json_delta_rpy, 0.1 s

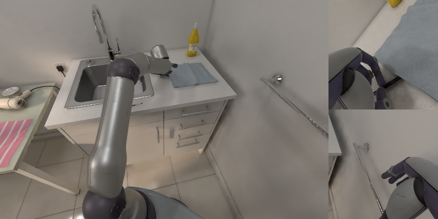R 395 -243 1225, 0 0 -100, 98 -20 0, 106, tips 16 -12 136, 28 115 137, 5 116 138, -18 116 134. L 717 396 908, 1 13 -99, -94 -34 -6, 0, tips 18 -41 113, 24 -58 114, 6 -32 83, -11 -28 73. Head 27 49. Camera 40 35 1442, 59 30 -75, 45 -89 0

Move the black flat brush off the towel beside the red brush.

{"left": {"position": {"x": -3.5, "y": 9.5, "z": 1.0}}}
